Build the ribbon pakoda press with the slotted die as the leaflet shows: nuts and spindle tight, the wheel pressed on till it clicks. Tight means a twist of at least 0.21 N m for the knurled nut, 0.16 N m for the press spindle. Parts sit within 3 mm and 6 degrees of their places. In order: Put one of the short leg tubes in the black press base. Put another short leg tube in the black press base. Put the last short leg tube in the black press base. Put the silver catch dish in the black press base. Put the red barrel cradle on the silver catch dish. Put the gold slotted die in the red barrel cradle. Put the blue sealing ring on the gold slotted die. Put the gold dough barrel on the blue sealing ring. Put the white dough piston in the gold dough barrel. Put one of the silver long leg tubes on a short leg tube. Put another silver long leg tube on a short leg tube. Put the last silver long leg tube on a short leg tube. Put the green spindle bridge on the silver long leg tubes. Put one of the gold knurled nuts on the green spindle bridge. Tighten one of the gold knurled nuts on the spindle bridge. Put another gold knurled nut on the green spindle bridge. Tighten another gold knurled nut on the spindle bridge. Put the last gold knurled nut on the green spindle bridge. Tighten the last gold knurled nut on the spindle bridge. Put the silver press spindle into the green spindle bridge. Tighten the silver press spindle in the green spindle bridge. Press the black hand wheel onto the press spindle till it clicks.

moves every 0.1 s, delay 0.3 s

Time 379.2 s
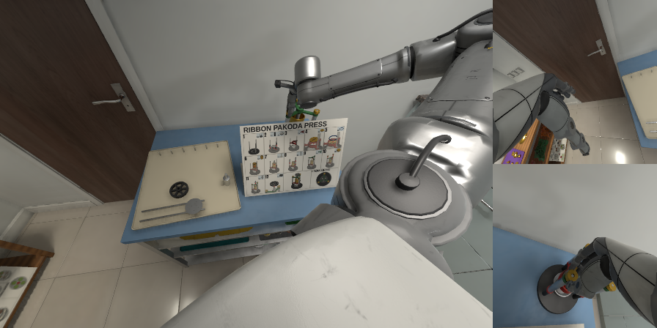C550 R545603414499600499541501591019t516532634i526569635m507566635r489547560e601521343 L356543296500600500558500418104t509510633i525388635m507387635r489387631e347546208 E465550

R499498501500557498500t500511497
R499497501500550498500t500507498i500499500m500498499e458500523
R499497501500533498500t500501500i500499500m500499500
R500497501501519499500t500499500i500501500m500501500
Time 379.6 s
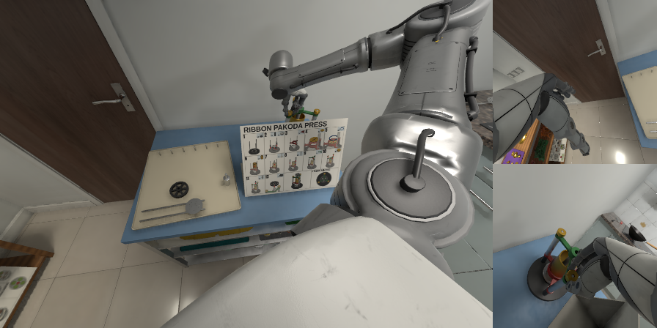C550 R545603414499600500595501530019t515532634i526569635m507566635r489547560e584521355 L356543296500600500558500418104t509510633i525388635m507387635r489387631e347546208 E465550

R501498500501513499500
R500498500500512499500t500499500i500501500
R500498500500512499500i500502500m500501500
R500499500500512500500t499497500i500504500m500504500
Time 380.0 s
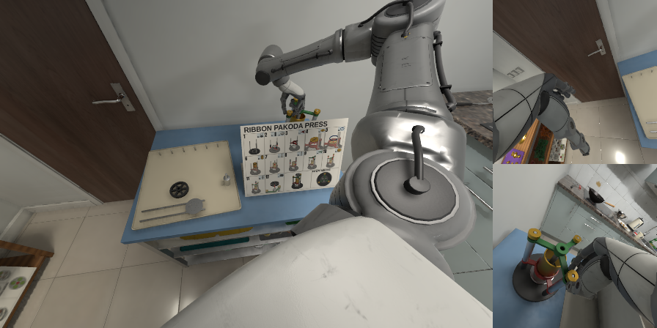C550 R545603414500600500599500486022t515530634i526570635m507568636r489547560e577521359 L356543295500600500558500418104t509510633i525388635m507387635r489387631e347546208 E465550

R500499499500511500500t499494499i500505500m500508499r500498504
R499500498500511500500t499496500m500508499r500497507e485496505
R498501498499511500500m500504500r501497507e470477504
R501498499500509500500r500499506e467469502
